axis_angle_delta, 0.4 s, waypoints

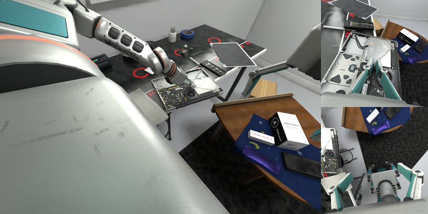R 493 47 254, 0 0 -100, 0 -100 0, 144. L 613 387 39, 70 -19 -69, -27 -96 0, 12. Camera 160 61 511, 38 50 -78, 80 -61 0

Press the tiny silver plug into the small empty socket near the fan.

right position: 0.0 0.0 0.0
left position: 0.1 0.3 -0.1
